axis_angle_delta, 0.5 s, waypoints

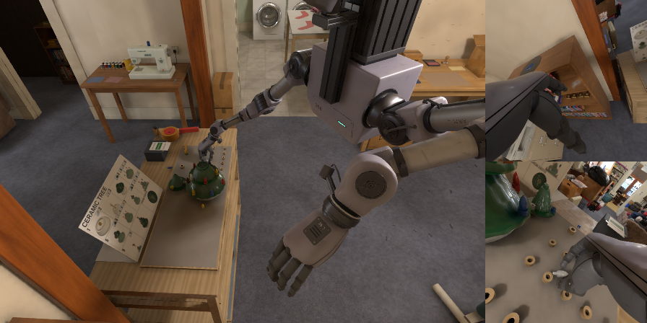R 375 -610 891, 0 14 -99, 96 -29 -4, 10, tips 15 29 124, 22 64 126, 5 43 75, -11 40 66, -27 38 59. L 488 386 1466, 0 0 -100, -100 0 0, 96, tips 15 12 123, 26 -105 124, 5 -106 125, -16 -106 122, -40 -102 103. Base. Camera 695 591 1996, -31 -67 -68, -89 45 -4

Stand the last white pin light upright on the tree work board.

right position: 0.1 0.1 -0.6; rotation: -0.98 0.11 0.17 0.1; gripper: 0.9; thumb: 0.0 0.2 0.0; index: 0.0 0.0 0.0; middle: 0.0 0.0 -0.1; ring: 0.0 0.0 0.0; little: 0.0 0.0 0.0
left position: 0.0 0.0 0.0
base: 0.0 0.0 0.0
